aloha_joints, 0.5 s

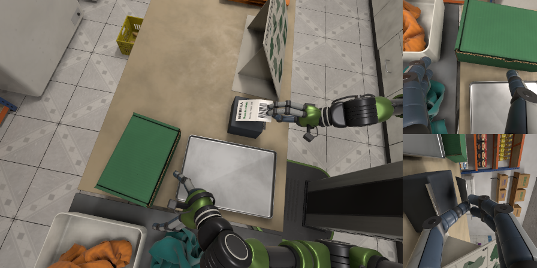R joints -28 -40 142 -20 -62 28, 412 -148 131, 99 5 -9, 9 0 100, 0, tips 0 -8 145, 12 4 147, -12 7 146. L joints 6 12 110 46 -87 79, 649 190 119, 66 -3 -75, -4 -100 1, 126, tips 0 73 146, 12 -71 147, -12 -71 147. Torso joints 553. Base. Camera 590 201 727, 3 -34 -94, -97 -24 5
[0.110, 0.211, 1.920, 0.799, -1.523, 1.377, 1.00, 0.000, 0.073, 0.146, 0.012, -0.071, 0.147, -0.012, -0.071, 0.147, -0.491, -0.695, 2.487, -0.348, -1.083, 0.492, 0.00, 0.000, -0.008, 0.145, 0.012, 0.004, 0.147, -0.012, 0.007, 0.146, 0.553, 0.000, 0.000, 0.000]

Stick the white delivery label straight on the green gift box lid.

[0.155, 0.394, 1.719, 0.924, -1.547, 1.542, 0.66, 0.000, 0.051, 0.146, 0.012, -0.047, 0.147, -0.012, -0.048, 0.147, -0.527, -0.541, 2.470, -0.340, -1.255, 0.491, 0.00, 0.000, -0.001, 0.142, 0.012, -0.002, 0.143, -0.012, 0.003, 0.144, 0.553, 0.000, 0.000, 0.000]
